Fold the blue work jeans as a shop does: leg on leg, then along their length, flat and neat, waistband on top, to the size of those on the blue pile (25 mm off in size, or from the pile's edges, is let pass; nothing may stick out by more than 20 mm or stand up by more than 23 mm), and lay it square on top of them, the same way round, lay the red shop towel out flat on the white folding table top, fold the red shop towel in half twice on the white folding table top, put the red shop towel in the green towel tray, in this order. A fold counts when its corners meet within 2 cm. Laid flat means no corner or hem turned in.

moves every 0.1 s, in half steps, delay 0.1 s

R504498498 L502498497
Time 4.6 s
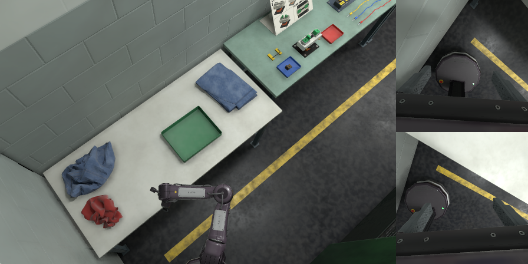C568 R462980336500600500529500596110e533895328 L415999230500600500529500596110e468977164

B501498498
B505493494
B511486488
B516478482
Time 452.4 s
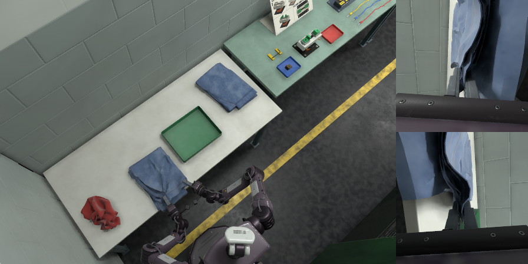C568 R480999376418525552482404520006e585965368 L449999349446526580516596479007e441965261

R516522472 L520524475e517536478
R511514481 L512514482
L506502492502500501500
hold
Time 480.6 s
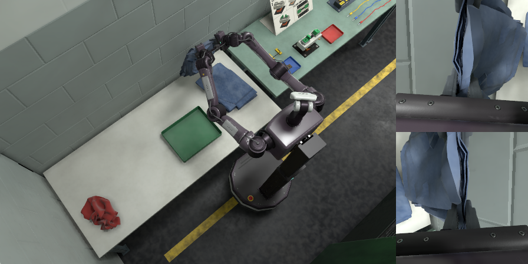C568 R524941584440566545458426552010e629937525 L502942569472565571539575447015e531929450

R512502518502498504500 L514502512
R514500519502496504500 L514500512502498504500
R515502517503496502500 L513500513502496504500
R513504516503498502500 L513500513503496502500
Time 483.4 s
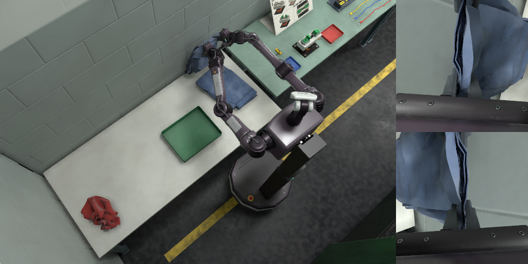C568 R530959604429556543459418540010e639945530 L511960586459556572538582458015e541936458

R502508494 L502506494503500502500
R504500493
R504496493 L502494494
hold
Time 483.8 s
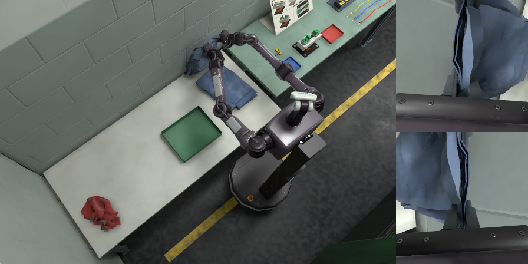C568 R530962604429556543459418539010e640947529 L511963586458555572538583458015e540938457

hold
hold
hold
hold
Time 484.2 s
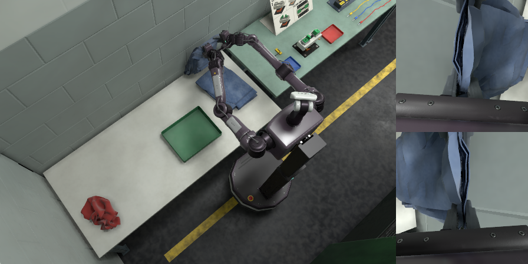C568 R530962604429556543460418540010e640947529 L511963587458555572538583458015e541938457

hold
hold
hold
hold
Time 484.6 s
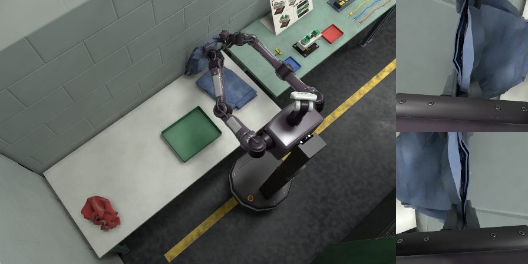C568 R530962604429556543460418540010e640947529 L511963586458555572538583458015e541938457

hold
hold
hold
hold
hold
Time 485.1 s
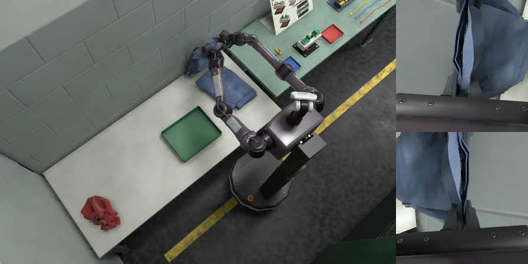C568 R530962604429556543459418540010e640947529 L511963587458555572538583458015e540938457

hold
hold
hold
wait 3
R516510480502500501500 L515508481
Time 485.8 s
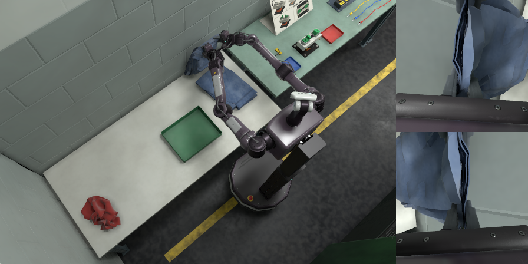C568 R530962604429556543460418540010e640947529 L511963586458555572538583458015e540938457

R529524464503500502500 L529522469
R532530459 L533528462503500502500
R532526459 L533524462
R533526462502498504500 L533524462503500502500
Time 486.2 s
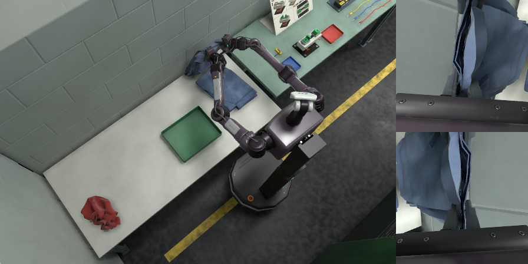C568 R536968597429554544460417539010e650959529 L516968581458554573537583459015e535946451

R534526465 L533526462
R531526465 L535526463504500501500
R528526466502500501500 L534528465
R531526465503500502500 L531530465503500502500
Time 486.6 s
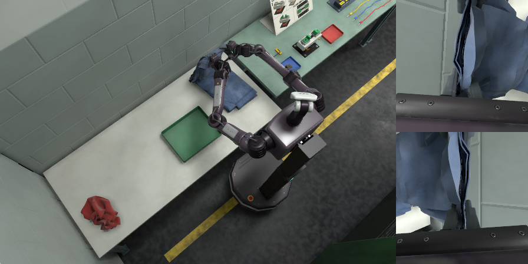C568 R542974591428553544461416538010e657966527 L523974574457553573536584460015e532951445

R534526465 L529528464
R532528466503500502500 L529528464
R531530468 L529530464502500501500
R531530468 L530528467503500502500
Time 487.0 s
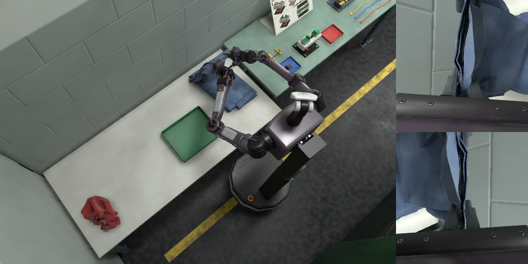C568 R549980584427551545463415537010e667973524 L529981567457552574536585461015e530956439

R531528468503500502500 L530526467
R531528468 L530524467503500502500
R531530468 L531528465
R536538461503500502500e545520473 L539536461503500502500
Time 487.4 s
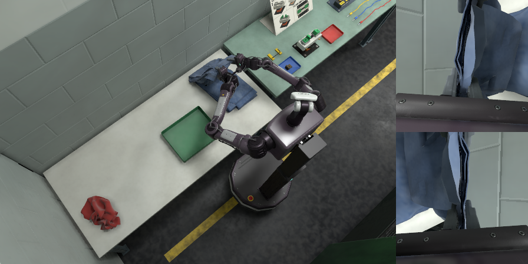C568 R556987577427550546464414535010e677977520 L536988560457550575535586462015e528959435

R540546455504500505500 L542544456504498505500
R540544459504500505500 L541544458507500504500
R534536465505500503500 L535538463505500503500
R525530474 L524530472503500502500
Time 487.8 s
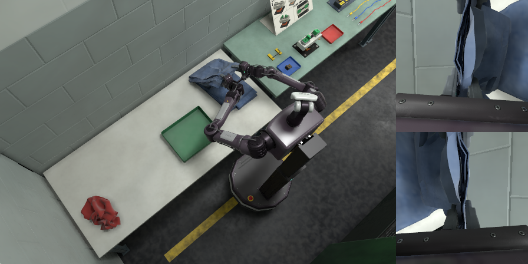C568 R564997569426548547466413534010e690981514 L545998552455547576532588465015e526959431

R518520481503500502500 L517520482
R510510490 L508508491
L503500495
R502496497
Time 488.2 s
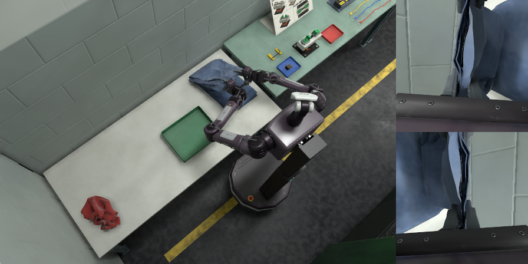C568 R568999565425546548467412533010e696982511 L548999548455546576532588465015e525958432

hold
hold
hold
L501496496
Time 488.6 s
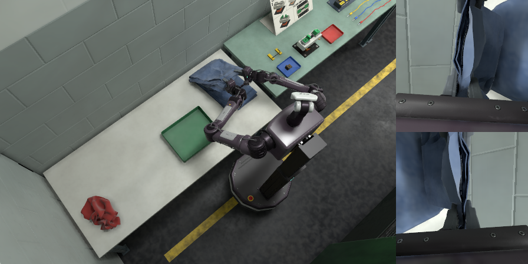C568 R568999565425546548466412533010e696981511 L549999548455546576532588465015e525958432

L499496494
hold
hold
hold
R509510487 L508508488
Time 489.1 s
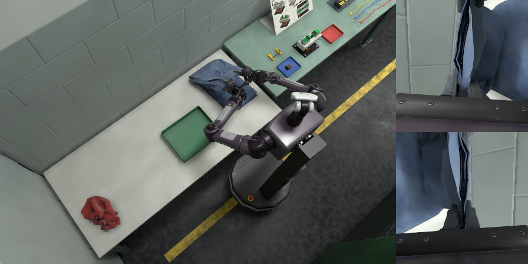C568 R568999565425546547466412533010e696981511 L548999548455546576532588465015e525958431

R517522478503500502500 L516522480503500502500e499488509
R522524474 L521528476
R525522474503500502500 L521524476503500502500
R524522475503500502500 L522526474503500502500
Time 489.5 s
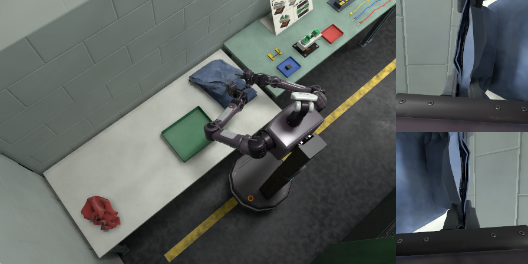C568 R572999561425545548467411532010e699982508 L552999544454545577531589466015e525956433

R522524474503500502500 L522526474503500502500
R522526474503500502500 L522524471503500502500
R522526474503500502500 L522524471503500502500
R521526473503500502500 L521524473502500504500
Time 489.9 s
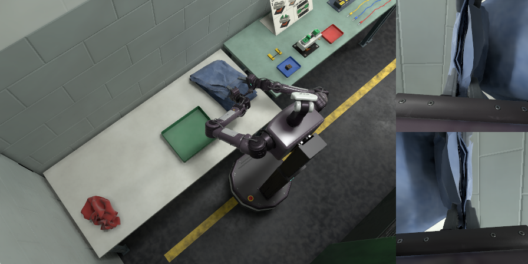C568 R577999556424543548468410530010e705981505 L557999538454543578530590468015e526954436

R521528473503500502500 L521524473502500504500
R522528474503500502500 L521522476503500502500
R523524477503502502500 L521524476503500502500
R520522477503502502500 L520526475503498502500
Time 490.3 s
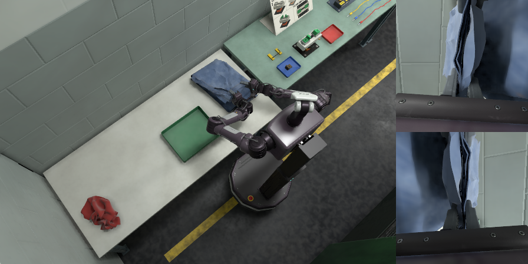C568 R581999551423541549470409529010e709981501 L561999534453541578528591469015e528952440

R521522476503500502500 L521526476503500502500
R520522475503500502500 L521524476503500502500
R518522476503500502500 L520520477503500502500
R516518477 L518516481
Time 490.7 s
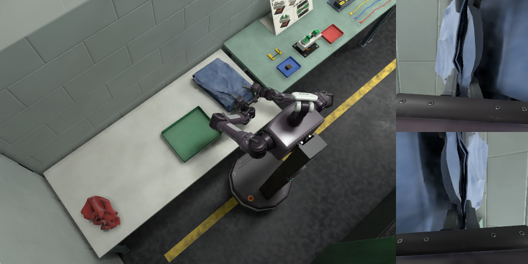C568 R585999546423539550471408527010e713981498 L566999529452539579527592471015e533952446

R512514479502500501500 L517512482502500501500
R510512482503500502500 L514512483
R511510483 L513510485502500501500
R511510483 L511510483502500501500
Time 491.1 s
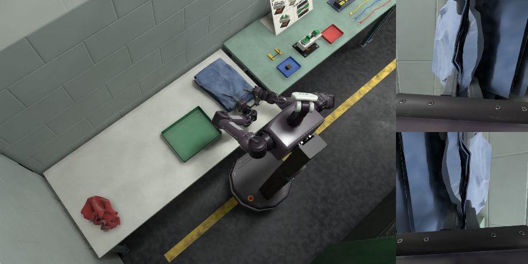C568 R588999543422537551472407526010e714982495 L569999526452538579526592472015e537952450

R510508485 L509510487
R507506490502500501500 L508506491502500501500
R502502494 L504502493
hold
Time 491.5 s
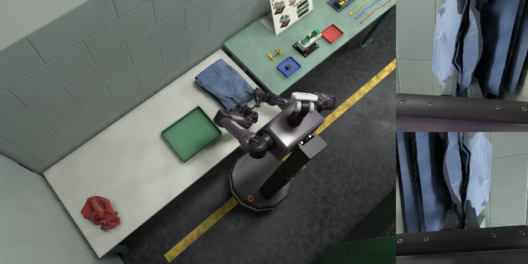C568 R590999541422537551473407525010e715981494 L570999525451536579525593473015e540953452

hold
hold
R501500496 L504502493
R502502494 L504504493
R502504494 L504506493
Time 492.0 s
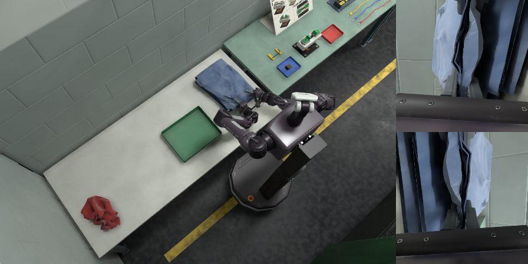C568 R590999541422537551473407525010e715982493 L570999525451536579525593473014e540953452

R502506494500500500506 L506508492
R501502496 L506506492
R502500497498498499514 L504504493497502498515
R502498497498498499505 L506504492
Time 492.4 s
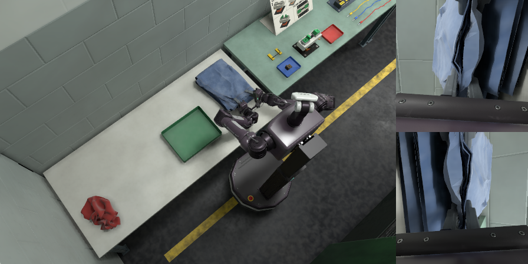C568 R590999541422536551473407526010e715982493 L570999525451535579524593474014e541953453

R502498497498500499507 L506502492497502498509
R503504495499500497497 L506500492
R503504495499500497507 L506498492498500499517
R499496497 L507506490
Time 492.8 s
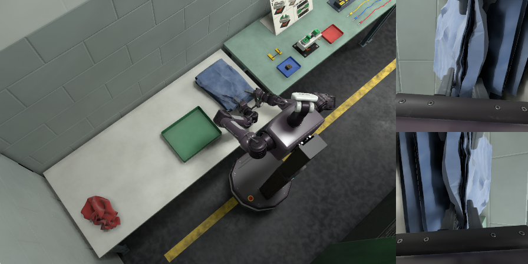C568 R590999541422537551473407526016e715981493 L570999525451536580524593473027e540952452

R499494497 L507504490
hold
L507506490
R509504487 L515508481
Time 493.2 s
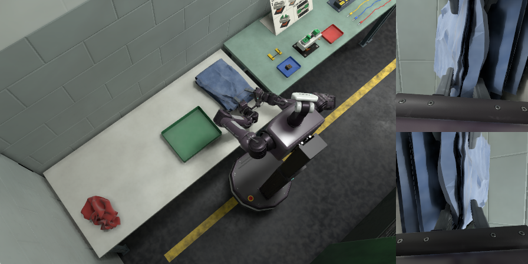C568 R590999541422536551474407525030e715981494 L570999525451535580524593473030e540952452

R518504476 L524508472
R525504471 L531506465
R527504470 L531506465
R525506471 L528506466
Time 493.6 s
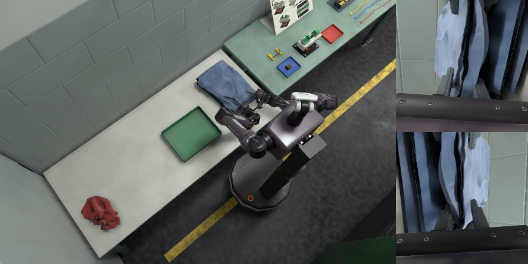C568 R594999537422536551474407525030e719979492 L574999521451535580524593474030e543950455

R522506474 L527508467
R522508474 L526508469
R522508474 L527508467
R524508472 L530506467
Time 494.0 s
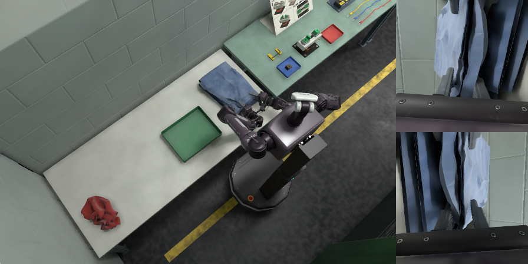C568 R598999533422536551474407525030e722977491 L578999517451535580524593474030e546950457

R522506474 L530506470
R515506481 L520506477
R507506490 L512506486
hold
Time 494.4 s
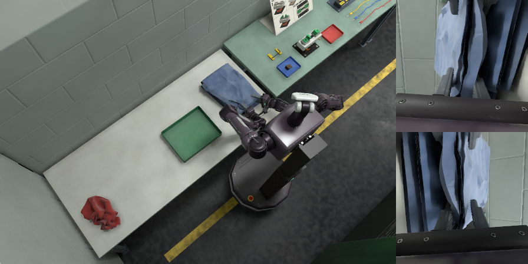C568 R601999530422536551474407525030e725975490 L582999513451535580524594474030e549949459

hold
hold
R497506501 L501508496
R492506504 L496508502
R488506511 L491508506
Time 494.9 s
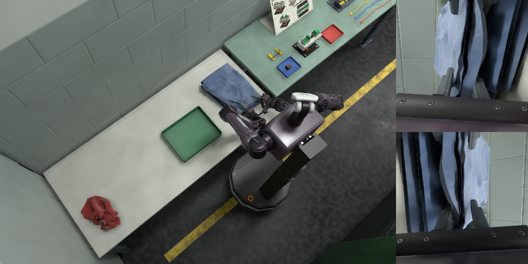C568 R601999530422536551474407525030e725975490 L582999513451535580524593473030e548949459

R482504516 L487508513
R479506520 L483508518
R479506520 L478508521
R482506516 L478508519
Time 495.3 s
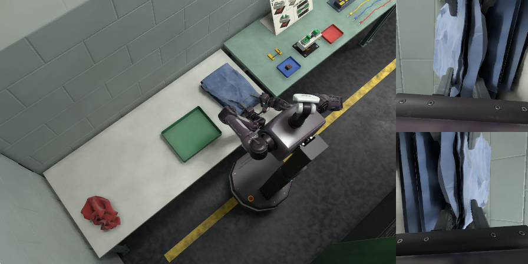C568 R599999531422537551473407526030e723977491 L581999514451537579525593472030e546950457

R483506515 L479506517
R483506515 L479506517
R483508515 L479508517
R483508515 L480508518
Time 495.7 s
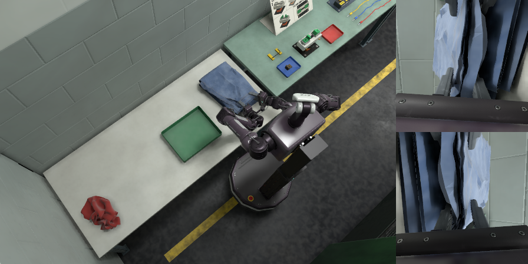C568 R596999534422537551473407526030e721978492 L578999517452537579525593472031e543950455

R484506516 L480508518
R483506518 L479508517
R483506518 L478508519
R482506516 L476508518
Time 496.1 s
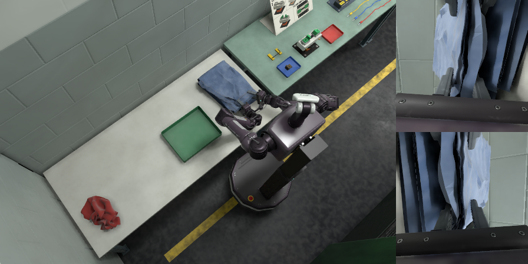C568 R594999537422537551473407526030e718980492 L575999520451537579525593472030e542951454

R483506515 L477508516
R488506511 L480508511e493498496
hold
hold
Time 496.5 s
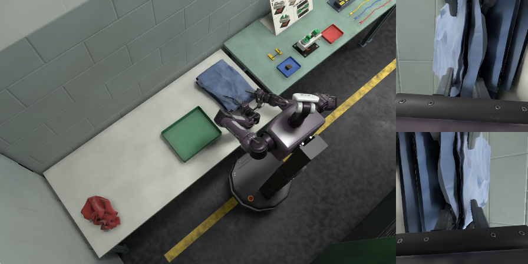C568 R591999540422537551473407526030e716981493 L573999522452537579525593472030e540951453

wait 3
R496504502 L491506503
R497500501 L492504502
R497496501 L492500502
R498494499 L492496502
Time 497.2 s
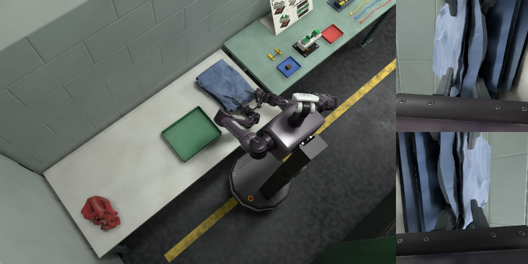C568 R591999540422537551473407526030e717981493 L573999522452537579525593472031e540950453

R499492497 L494494501
R501490496 L498492499
R507492490 L506492492500500500500
R514496483498500499500 L513494485498500499500
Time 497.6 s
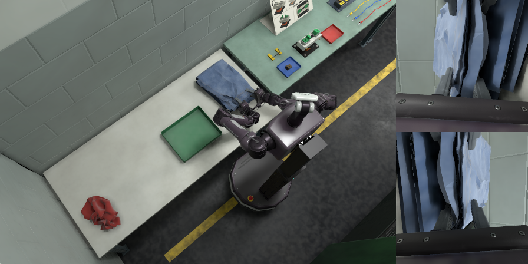C568 R591999540422537551473407526031e718980493 L572999523451537579525593472032e539949453

R516498480 L515496481499500497500
R515498481498500499500 L513498480499500497500
R514500483498500496500 L515500481498500499500
R513498485 L513500485498500499500
